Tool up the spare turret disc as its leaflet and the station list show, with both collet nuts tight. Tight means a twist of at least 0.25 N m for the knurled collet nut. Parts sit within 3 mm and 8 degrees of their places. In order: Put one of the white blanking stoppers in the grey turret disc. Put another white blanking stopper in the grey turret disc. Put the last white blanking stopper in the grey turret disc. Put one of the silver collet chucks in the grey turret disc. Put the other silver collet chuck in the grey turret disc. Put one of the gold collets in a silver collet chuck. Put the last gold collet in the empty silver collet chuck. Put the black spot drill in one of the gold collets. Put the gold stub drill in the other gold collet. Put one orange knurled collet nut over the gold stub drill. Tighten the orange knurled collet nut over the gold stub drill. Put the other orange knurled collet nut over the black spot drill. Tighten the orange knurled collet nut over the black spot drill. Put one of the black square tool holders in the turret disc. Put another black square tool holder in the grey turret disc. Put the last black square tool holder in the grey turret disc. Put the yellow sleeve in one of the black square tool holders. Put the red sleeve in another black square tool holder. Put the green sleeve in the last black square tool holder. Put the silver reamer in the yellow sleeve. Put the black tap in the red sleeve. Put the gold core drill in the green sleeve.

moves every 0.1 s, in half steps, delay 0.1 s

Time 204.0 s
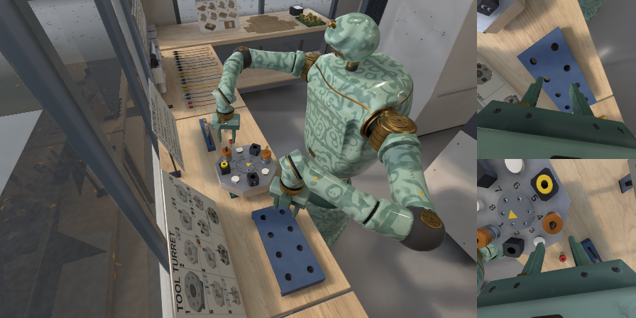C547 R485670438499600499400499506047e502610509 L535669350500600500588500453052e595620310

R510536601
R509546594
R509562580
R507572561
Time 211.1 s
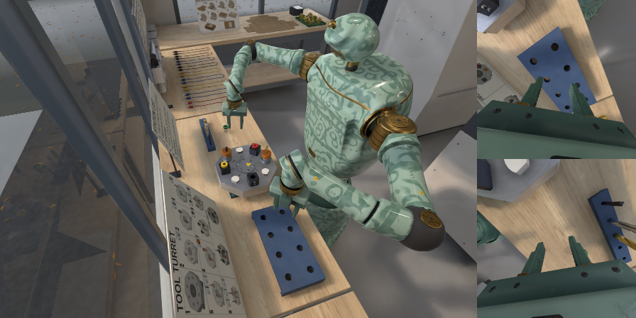C547 R491682476500600499400500506047e513616543 L535669351500600500588500453052e595620310

R448534585502500500500
R451534579
R464534561
R479532540
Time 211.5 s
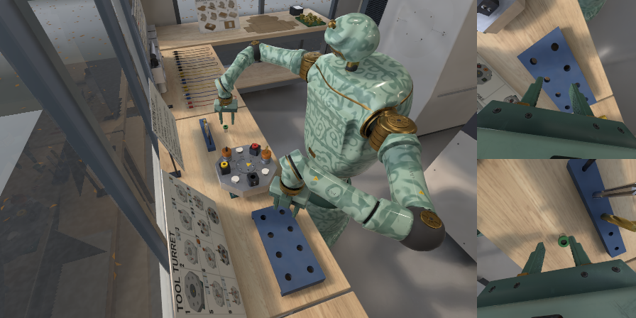C547 R480689493501600500400501506047e519620552 L535669351500600500588500453052e595620310

R490520518
hold
R500500498
hold
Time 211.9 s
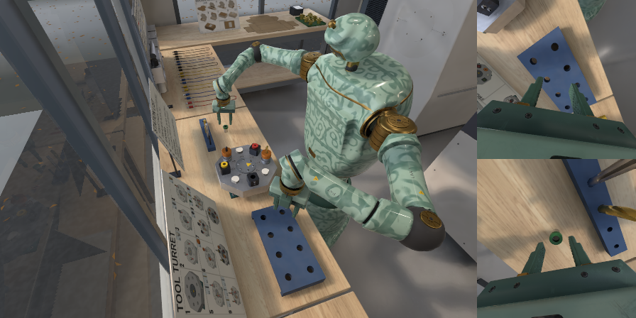C547 R478693497500600500400500506047e521622554 L535669350500600500588500453052e595620310

hold
hold
R500512498
R500524498
R502528498
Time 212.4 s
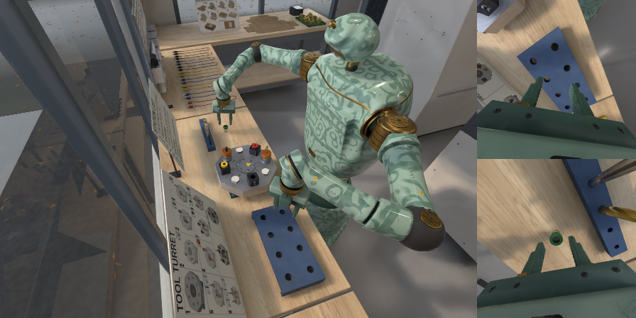C547 R478694496500600500400500506047e521623554 L535669351500600500588500453052e595620310

R502524498
R502512500
R502504500
hold
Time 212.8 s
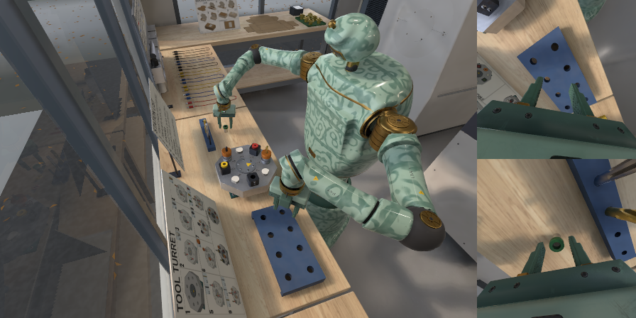C547 R479699496500600500400500506047e520625553 L535669351500600500588500453052e595620310

hold
R500498500500500500460
R500498500500500500460
R500498500500500500460
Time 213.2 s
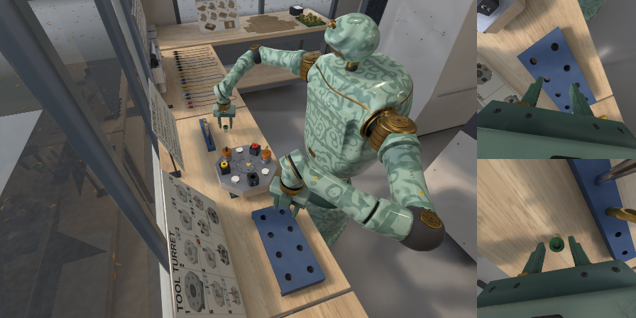C547 R479699496500600500400500506030e520625553 L535669350500600500588500453052e595620310

R502500500500500500490
R502496500500500500490
R502474498500500500490
R502450492
R510428474
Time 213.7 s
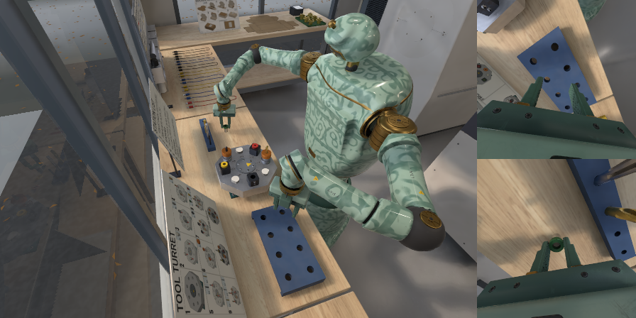C547 R479697496500600500400500506027e520624553 L535669351500600500588500453052e595620310

R517418453
R525428428
R529446408e462466450
R533464399e456466433
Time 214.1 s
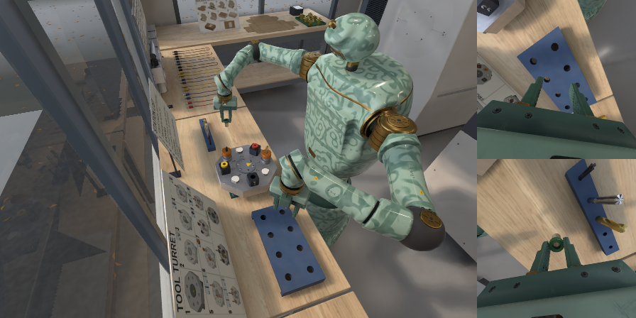C547 R482682487500600500400500506027e517618550 L535669351500600500588500453052e595620310

R534474393e457474427
R534480393
R534482393
R534482393
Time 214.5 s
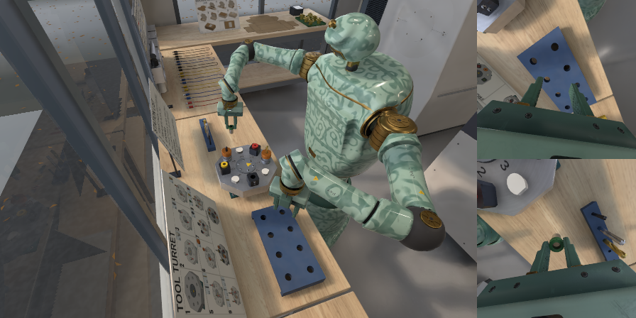C547 R489676465500600501400500506027e508612534 L535669351500600500588500453052e595620310

R536482393
R536482395
R534482395
R534482393498500500500
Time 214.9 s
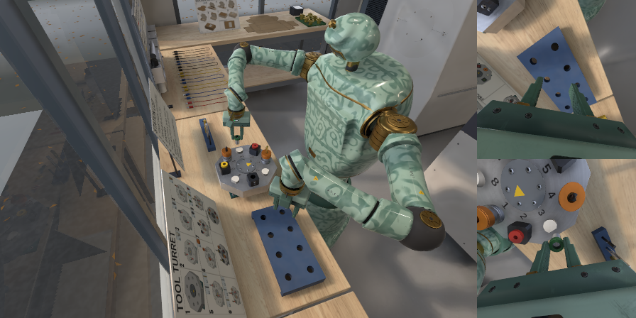C547 R496672442500600501400500506027e502608513 L535669350500600500588500453052e595620310

R534482393
R534482393
R534482395
R534484395
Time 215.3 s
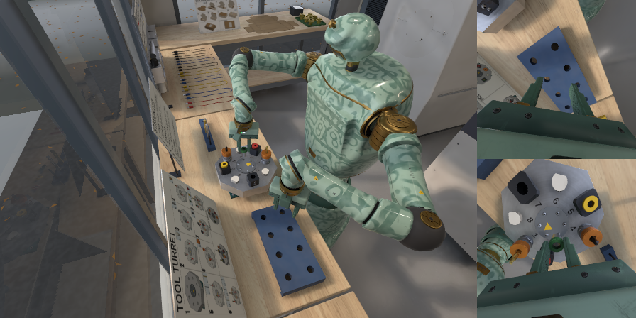C547 R504669419501600501400501506027e503605491 L535669350500600500588500453052e595620310

R533490401
R525502424
R515512450
R505510477
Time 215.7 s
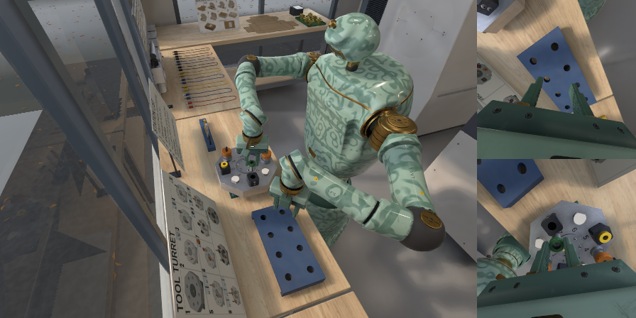C547 R510667399500600501400500506027e509605471 L535669350500600500588500453052e595620310

R501504494
hold
hold
hold
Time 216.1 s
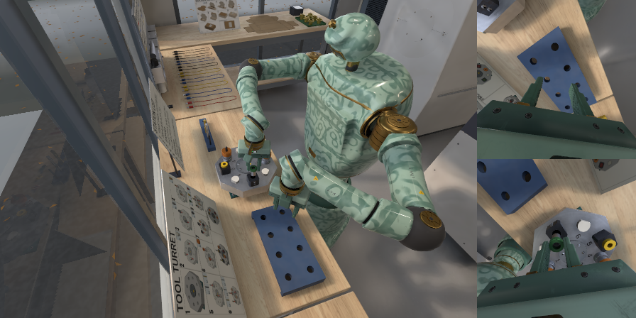C547 R511669396500600500400500506027e510606468 L535669350500600500588500453052e595620310

hold
hold
R498498502
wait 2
R502498500
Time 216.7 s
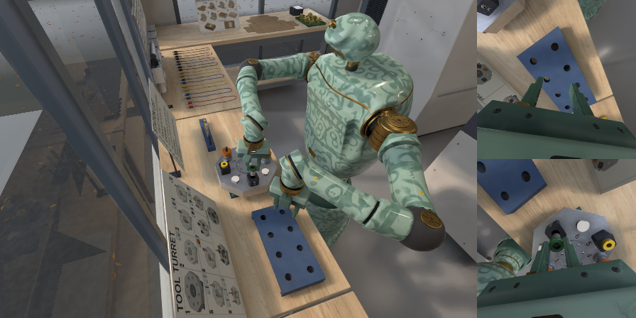C547 R511669396500600500400500506027e510606468 L535669350500600500588500453052e595620310

hold
R502502498
R503510497
R501516496
R500518498
R502514500
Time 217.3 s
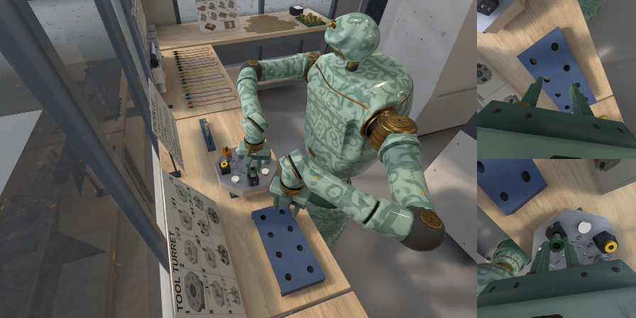C547 R511671395500600500400500506027e510607467 L535669350500600500588500453052e595620310

R502506500
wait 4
R502498500
hold
hold
R502510500
